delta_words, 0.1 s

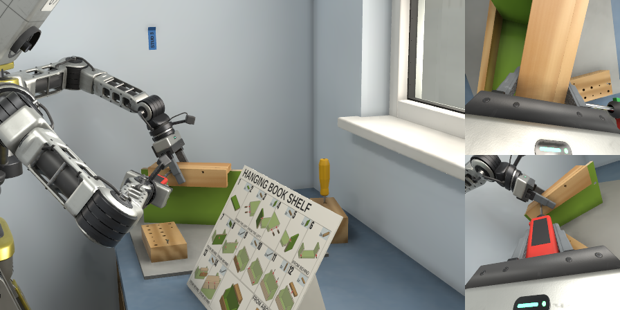R -206 429 1597, 10 16 98, 90 41 -16, 42. L -146 454 1781, 41 91 -7, -19 1 -98, 76. Base. Camera 613, -1 22 98, 100 3 0

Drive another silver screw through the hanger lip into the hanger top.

R right 2 up 3 away 9 tipaway 1 tipleft 1 close 10 L left 2 down 1 near 17 tipnear 1 cw 1 tipleft 1 close 40 B500500500
